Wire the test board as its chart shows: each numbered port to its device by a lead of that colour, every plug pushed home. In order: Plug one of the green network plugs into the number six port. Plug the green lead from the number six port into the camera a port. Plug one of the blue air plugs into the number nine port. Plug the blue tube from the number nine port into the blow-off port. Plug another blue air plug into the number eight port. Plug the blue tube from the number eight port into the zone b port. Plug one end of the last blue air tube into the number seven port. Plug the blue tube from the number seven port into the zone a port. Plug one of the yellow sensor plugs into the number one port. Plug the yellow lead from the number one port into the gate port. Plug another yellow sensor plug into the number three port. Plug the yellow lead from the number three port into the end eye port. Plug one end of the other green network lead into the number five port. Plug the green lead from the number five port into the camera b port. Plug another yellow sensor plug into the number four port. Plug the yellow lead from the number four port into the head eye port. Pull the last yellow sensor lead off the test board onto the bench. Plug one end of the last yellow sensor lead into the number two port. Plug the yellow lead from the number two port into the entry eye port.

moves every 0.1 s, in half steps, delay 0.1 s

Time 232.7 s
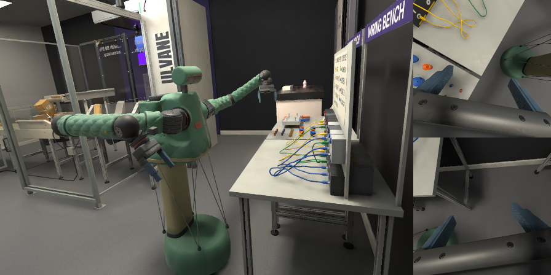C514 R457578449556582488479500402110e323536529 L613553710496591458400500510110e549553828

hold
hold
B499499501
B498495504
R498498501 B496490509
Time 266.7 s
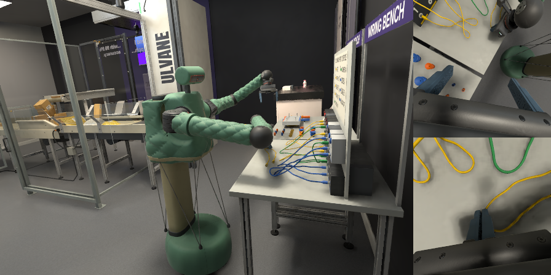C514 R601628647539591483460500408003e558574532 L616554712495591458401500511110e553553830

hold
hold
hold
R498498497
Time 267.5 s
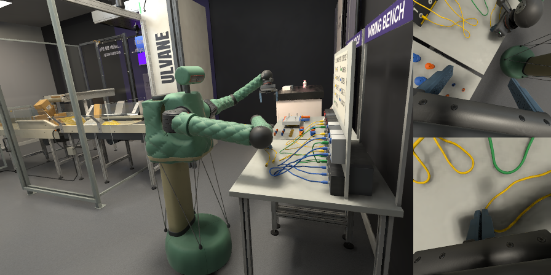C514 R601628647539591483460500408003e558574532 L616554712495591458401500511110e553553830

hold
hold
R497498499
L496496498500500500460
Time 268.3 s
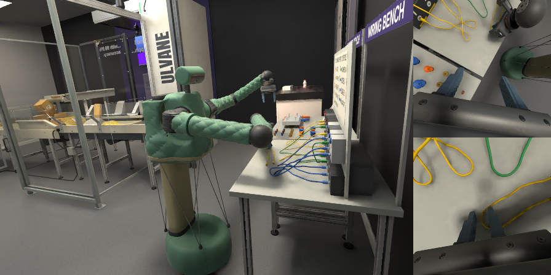C514 R600624645539591483461500408024e557573531 L615555708495590457401500512070e554552829

R460424424500478500500e450450418 L474526388491506501460
R451424413500474500500e433450402 L470530378489508502460
R446430404500472500500e418460395 L471536376489508502467
R445430402500472500500e406464395 L472540377488506503500
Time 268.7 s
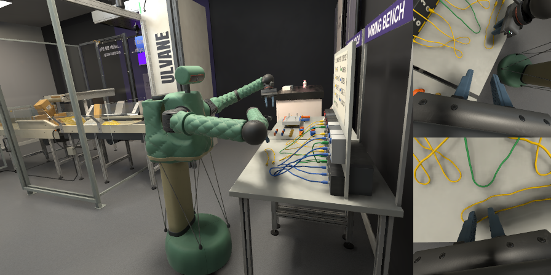C514 R590608627541591491479500402024e542561509 L610562681491587451401499517030e566541821

R446434400500474500500e393464393 L472542377487506501500
R445438398500474500500 L470544378487508501500
R442442397498472501500 L471546380489508502500
R443440399500472500500 L471544380489508502500e580458416
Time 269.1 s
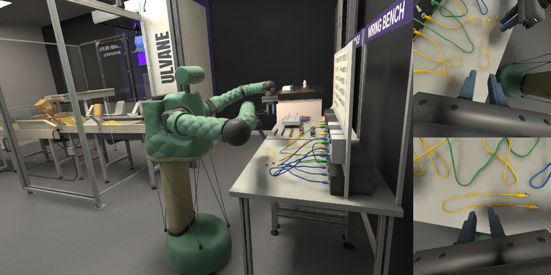C514 R579595606543590499499499400024e518554487 L604572656487582445402499522024e581531809

R442444397501474502500 L471546380488506503500e579462410
R443446394501474502500 L471550380488506503500e581472404
R440446394500472500500 L471552380488508503500e582480391
R441448395500472500500 L472554382488508503500e580488388
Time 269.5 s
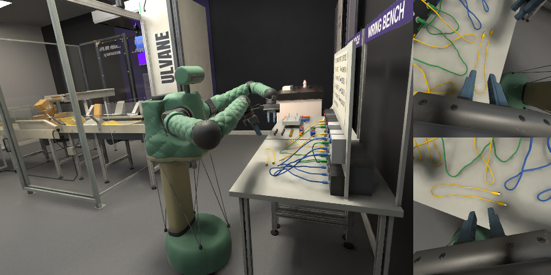C514 R567584584542591508519500402024e485550471 L599582631482577439404499527024e596525789

R440448394500472500500 L473556383488506503500e577496383
R441448391500472500540 L473558383488506503500e574506378
R440452394500474500540 L473562386489508502500e570516373
R440452394500474500540 L474566388489508502500e565526374
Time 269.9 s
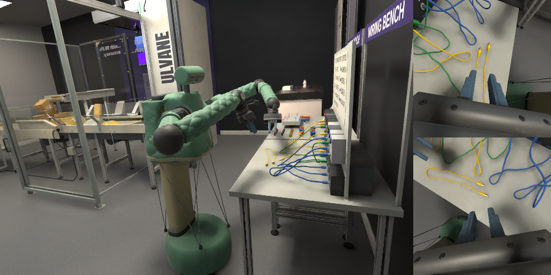C514 R557575565540591515536500407024e458549465 L594593610478573435405499532024e607523772

R440454394498472501540 L477568398490506503500e557536383
R441456395498472501540 L479568413490504503500e546544397
R438454395498472501540 L485562435492504502500e535542417
R438456395500472500534 L492550458e523528436
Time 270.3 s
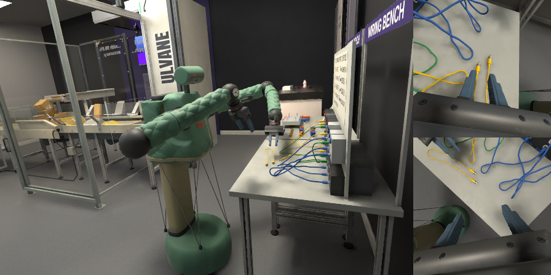C514 R542565539535591524556500417098e419550465 L589609588472568432407499537024e620530745

R439458396500474500500 L496530481497500499500e513518462
R441460395500474500500 L497510495e507514484
R441464395498474501500
R445470402498478501500
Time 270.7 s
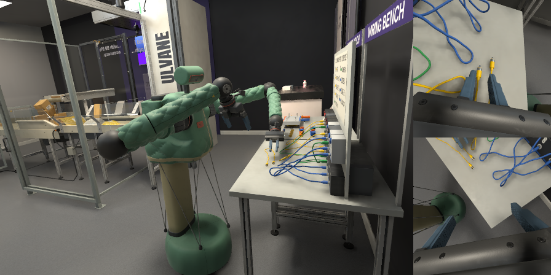C514 R531558519531590530569500428110e403551469 L589613586472567431407500537024e621531741

R456478421498486501500
R467486440
R480492465
hold
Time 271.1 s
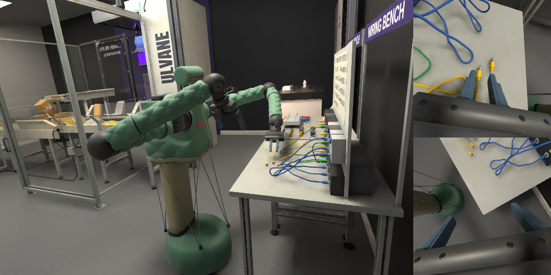C514 R523554503528591532575500434110e391551473 L589613585473567431407500537024e621532741

R498496501
hold
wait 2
R498496504
R500496507
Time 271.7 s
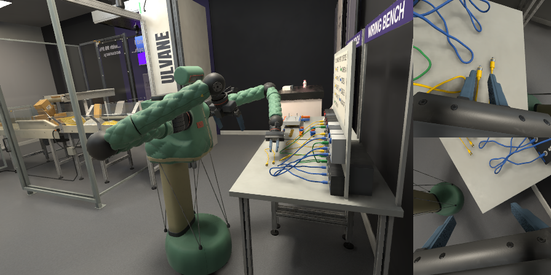C514 R523554503528591532575500434110e391551473 L589613585473567431407500537024e621532741

R500496507
hold
hold
L495518487500498500500
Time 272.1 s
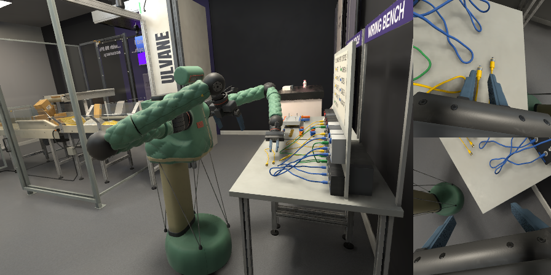C514 R523554503528591531575500433110e391551473 L589613586473567431407500537024e621532741

L488538472500496500500
L485546462500494500500e513490423
L487544466500494500500
L492538479e510516454
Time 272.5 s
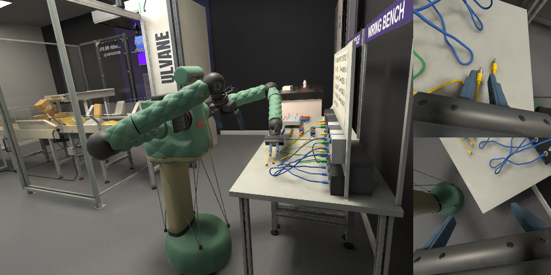C514 R523554503528591531575500433110e391551473 L587620581474567430406500535024e623530732

L495530496e511548491
L499520505499498498500e508546502
L499510505e504528495
L498502501e503512494
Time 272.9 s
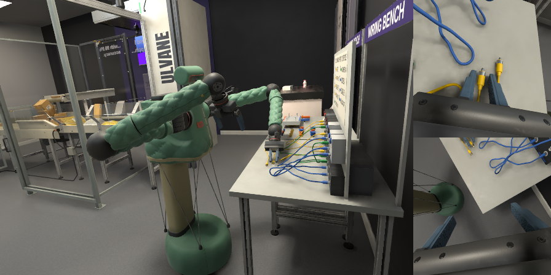C514 R523554504528591531575500434110e391551473 L587627578476567430405500533024e624535728

Le502508487
hold
hold
L498498504500500500476
